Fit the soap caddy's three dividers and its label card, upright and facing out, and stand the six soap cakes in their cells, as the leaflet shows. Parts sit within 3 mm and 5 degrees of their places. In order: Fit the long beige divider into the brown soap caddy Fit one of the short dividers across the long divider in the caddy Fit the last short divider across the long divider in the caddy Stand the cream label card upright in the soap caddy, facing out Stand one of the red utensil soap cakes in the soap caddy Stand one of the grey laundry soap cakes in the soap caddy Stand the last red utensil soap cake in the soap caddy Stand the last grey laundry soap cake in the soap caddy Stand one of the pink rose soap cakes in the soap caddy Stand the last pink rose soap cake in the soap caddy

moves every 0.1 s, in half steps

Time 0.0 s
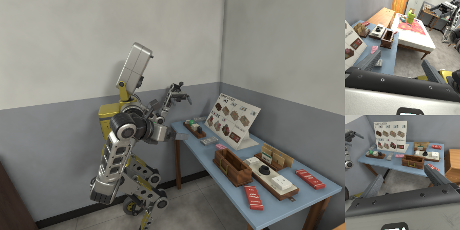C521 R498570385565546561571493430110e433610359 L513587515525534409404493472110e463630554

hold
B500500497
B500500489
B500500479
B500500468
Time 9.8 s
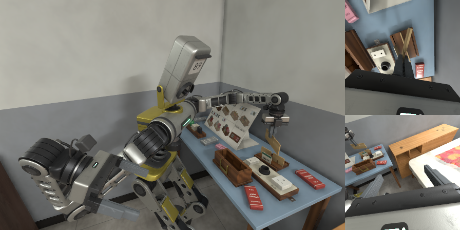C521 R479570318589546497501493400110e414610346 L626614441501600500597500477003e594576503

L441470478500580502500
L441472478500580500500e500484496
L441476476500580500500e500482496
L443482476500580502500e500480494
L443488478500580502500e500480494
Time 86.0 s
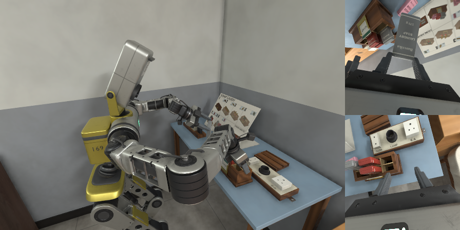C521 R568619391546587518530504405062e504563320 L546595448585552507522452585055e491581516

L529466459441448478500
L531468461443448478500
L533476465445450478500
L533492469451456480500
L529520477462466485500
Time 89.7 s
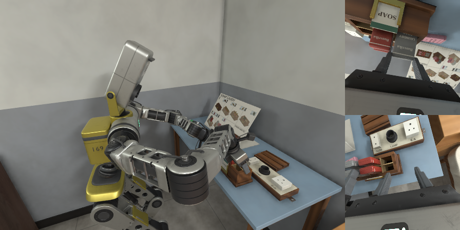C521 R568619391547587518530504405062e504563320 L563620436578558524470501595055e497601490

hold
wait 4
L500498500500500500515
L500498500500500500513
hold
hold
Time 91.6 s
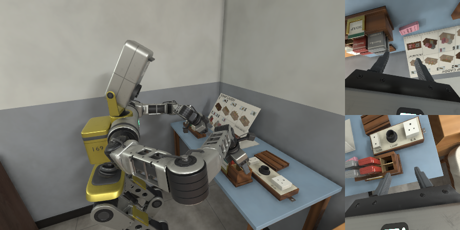C521 R568619391546587519530504405062e504563320 L550609456569568523504465594068e493589511

L452488611551544538500
L450488612551544540500
Re500500500 L450488614549544540500e433440580
L450486614549544538500e428440572
L452484615549544538500e424456564
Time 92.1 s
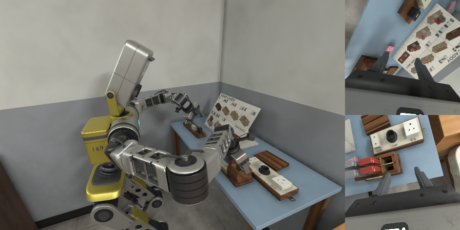C521 R568619391547587519530504405062e504563320 L537605486555577531553439558068e477576534

L452486613549544540500
L452486613547544540500
L452484613547542538500
L459486599543538531500
L470488575533530525500
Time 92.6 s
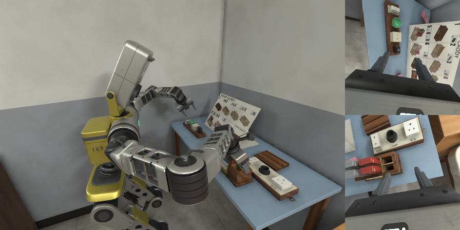C521 R568619391547587519530504405062e504563320 L525601516544578545586449504068e456571546

L480492547521518517500
L491496520510508508500
hold
hold
hold
hold
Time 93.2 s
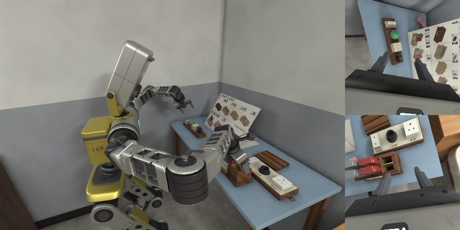C521 R568619391547587518530504405062e504563320 L522600522542576549589456492068e452571548

B504500500
B513500500
B525500500
B537500500
B548500501
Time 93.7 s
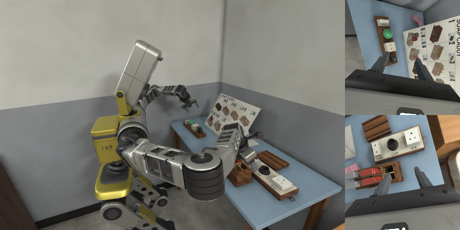C521 R579618393547586518530504405062e514563322 L534600524542576549589455492068e461571550

B557500501
B562500501
B564500500
B563500500
B559500501
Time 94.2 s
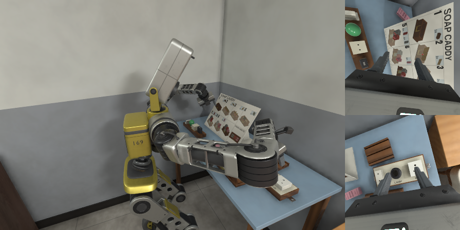C521 R613619401546587519530504405062e546563329 L567600532542576549589456493068e493571557

B552500501
B543500500
B533500500
B520500500
B508500500
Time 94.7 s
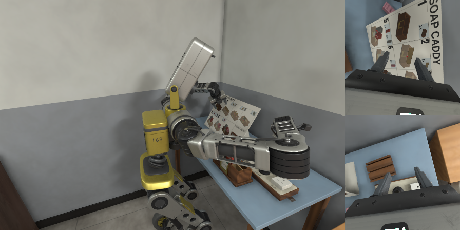C521 R631619405546587519530504405062e567563334 L585600536542577549589456493068e514571561

hold
hold
hold
hold
L500500502
L496502510496494500500
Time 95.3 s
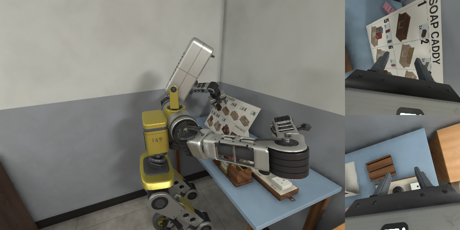C521 R630619405546587519530504405062e567563334 L584600536542576549589456493068e513571561

L491504524490488500500
L483506545482476501500
L474508567476466503500
L469508581472460505500
L467508585470458503500
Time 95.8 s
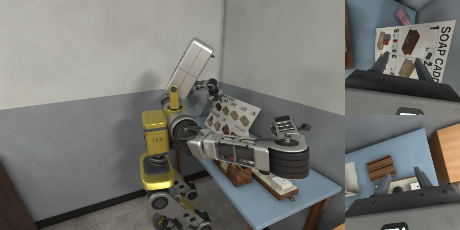C521 R630619405546587519530504405062e567563334 L579602549529585543588459522068e505573564

L467506587468456503500
L467506587468456503500
L467508585468456505500
L469510583470458505500
L479518581476458505500
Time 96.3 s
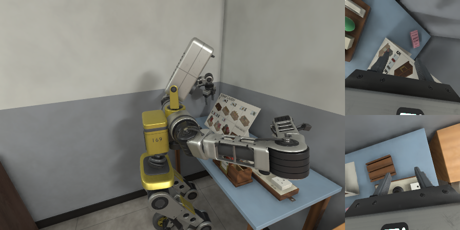C521 R630619405546587519530504405062e567563334 L571604573511597524572476565068e497575565

L490532578482460505500
L502548570486462508500e528502497
L514558562490466508500e540502495
L530560551490472502500e544506491
L543562539486476492500e544510491
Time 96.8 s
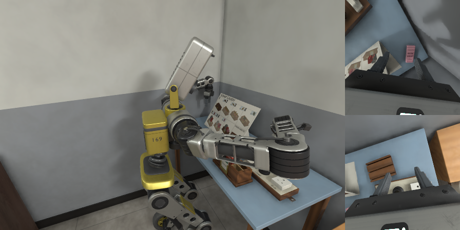C521 R630619405546587519530504405062e567563334 L572616590500599511546490588068e504576564

L557560528483480483500
L563560520481484477500
L561560518485490479500
L551558518489492482500
L536548513492496488500
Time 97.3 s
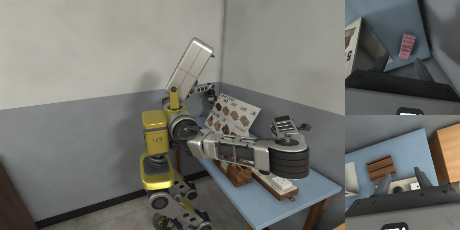C521 R630619405546587519530504405062e567563334 L587632597516599495532499595068e517581560

L520536511496498494500
L510518506
L504506502
hold
hold
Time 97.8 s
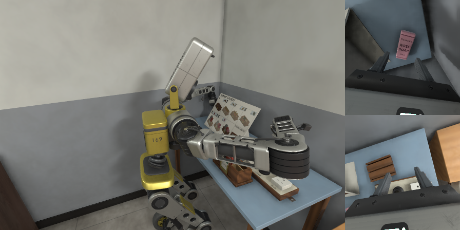C521 R630619405546587519530504405062e567563334 L589637598518598494531500595068e521583558

L506514500500500500494
L508528500
L512544500
L510554500
L508550500502502500500
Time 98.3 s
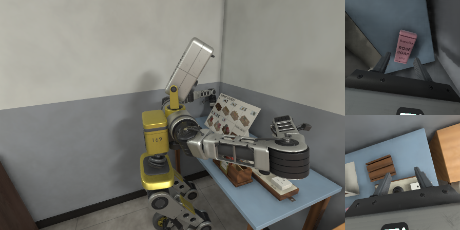C521 R630619405546587519530504405062e567563334 L591646598518598494531500595062e526587556

L506538500
L504526500
L502518498
hold
hold
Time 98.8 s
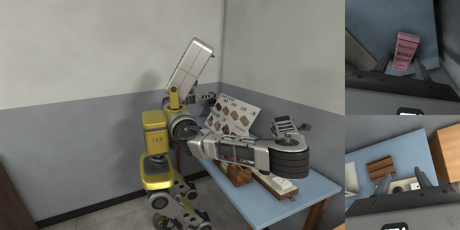C521 R630619405546587519530504405062e567563334 L592652598518598494532500595062e529590554

L500500500
hold
hold
hold
L498500500
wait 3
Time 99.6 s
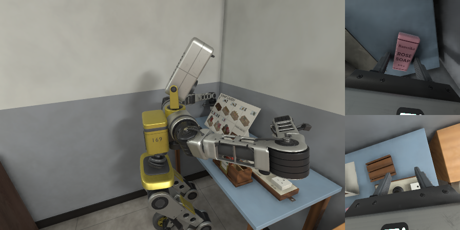C521 R630619405546587519530504405062e567563334 L592652598518598494532499595062e528590554

L498502502500500500467
hold
L500500500
hold
L500494500
L500488500
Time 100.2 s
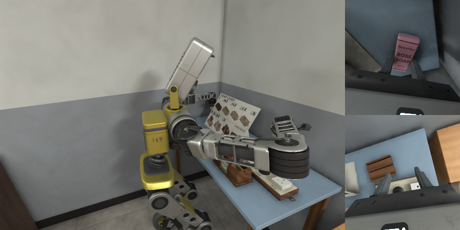C521 R630619405546587519530504405062e567563334 L592652598518598494532500595041e528590554

L498468500
L494444498502500502500
L482426493504502506500
L464420489510506510500e445458532
L448418484513510516500
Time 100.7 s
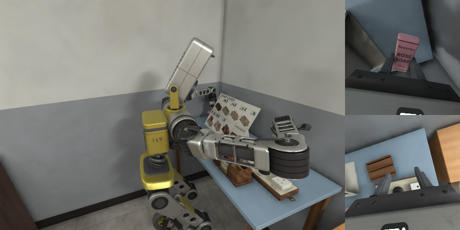C521 R630619405546587519530504405062e567563334 L588637597514599498534497594041e519583560

L437418480515512521500
L439420478517514519500
L441422474517516517500
L451422462514520510500
L466424447512528502500
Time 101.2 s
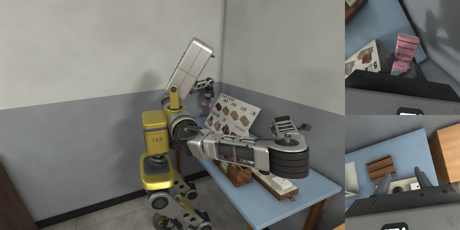C521 R630619405546587519530504405062e567563334 L572616590501599513548488587041e503576564

L482434435512534496500
L496446426514540492500
L511462418518544493500
L523476413526546495500
L533488409530546497500
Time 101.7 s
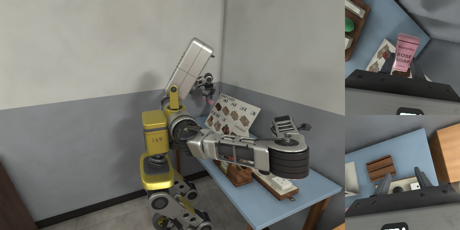C521 R630619405546587519530504405062e567563334 L572604570514595528574472561041e497574565

L537492405532548497500e530488495
L537492405534548495500
L537490405534548495500
L535498409528542497500
L533508413522534497500
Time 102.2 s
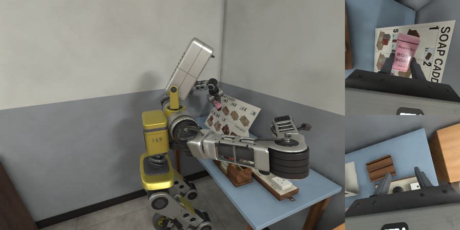C521 R630619405546587519530504405062e567563334 L581602545533583545589457514041e508572563

L524518427510520498500
L516528448496504500500
L507526472490496502500
hold
L500502498498498500500
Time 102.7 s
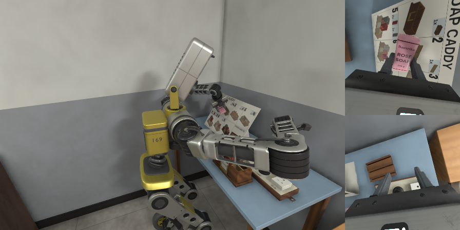C521 R630619405546587519530504405062e567563334 L585607533536583543590457507041e516573561

hold
hold
B497500497
B488500489
B476500478
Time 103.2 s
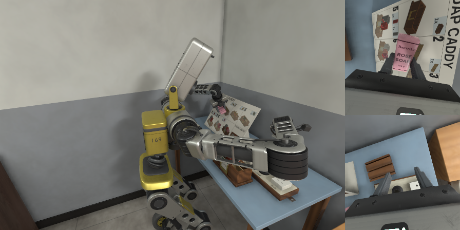C521 R628619403546587518529504404062e564563332 L585607532536583543590457507041e516573560

R496498498 L498496498 B464501467
B454502457
R498498498 B446503448
R498498498 B440503442
L500498498 B436503438
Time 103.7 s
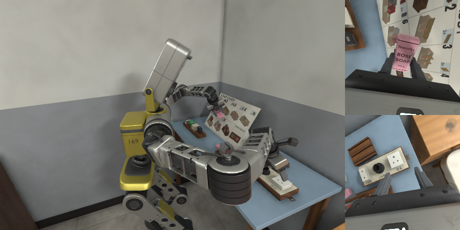C521 R600619380549587511515504401062e520563318 L576607513542583537590457494041e512573550

B435504437
B436504439
B439504443
R500500500 B445503448
B454502455
